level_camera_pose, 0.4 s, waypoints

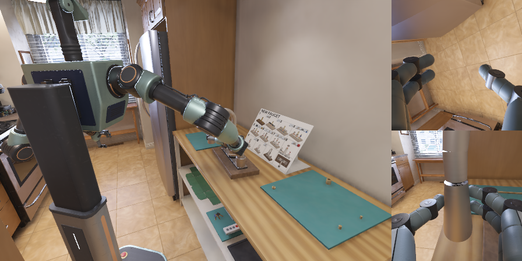R 74 419 1001, -47 6 88, 88 -3 47, 29, tips 0 -23 145, 12 21 146, -12 24 146. L -655 530 1211, 16 74 65, -11 67 -73, 60, tips 0 39 145, 12 -38 146, -12 -38 146. Base. Camera 1498, -2 37 93, 100 5 0
R518605500453506588588497547029t500500500i500500500m500500500 L336632553516574565489567427060t500500500i500500500m500500500 B500500500

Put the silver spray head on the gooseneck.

R518605501432507573573497569014t500522491i500484494m500483494 L336633553516574565489567427060
